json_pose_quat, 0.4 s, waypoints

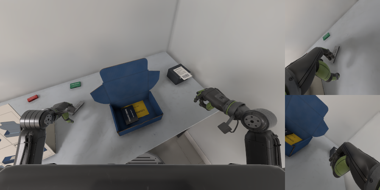R 374 -263 963, 38 19 -91, 81 42 42, 0, tips 21 44 81, 17 48 124, 6 43 74, -10 40 66, -22 39 60. L 345 391 857, 0 -1 -100, -94 -34 0, 56, tips 15 -11 124, 24 -82 125, 7 -83 125, -10 -40 66, -22 -39 60. Base. Head 0 55. Camera 92 0 1417, 57 0 -82, 0 -100 0
{"right": {"position": [0.374, -0.263, 0.963], "rotation": [0.114, 0.508, 0.833, 0.184], "gripper": 0.000, "thumb": [0.021, 0.044, 0.081], "index": [0.017, 0.048, 0.124], "middle": [0.006, 0.043, 0.074], "ring": [-0.010, 0.040, 0.066], "little": [-0.022, 0.039, 0.060]}, "left": {"position": [0.345, 0.391, 0.857], "rotation": [0.003, 0.818, -0.576, 0.002], "gripper": 0.056, "thumb": [0.015, -0.011, 0.124], "index": [0.024, -0.082, 0.125], "middle": [0.007, -0.083, 0.125], "ring": [-0.010, -0.040, 0.066], "little": [-0.022, -0.039, 0.060]}, "base": [0.000, 0.000, 0.000], "head": [0.000, 0.961]}

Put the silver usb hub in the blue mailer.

{"right": {"rotation": [0.113, 0.508, 0.834, 0.184], "middle": [0.006, 0.043, 0.075], "little": [-0.022, 0.038, 0.060]}, "left": {"position": [0.374, 0.405, 0.853], "rotation": [0.000, 0.894, -0.447, 0.000], "thumb": [0.015, -0.012, 0.125], "index": [0.024, -0.081, 0.125], "middle": [0.006, -0.082, 0.125], "little": [-0.021, -0.039, 0.059]}}
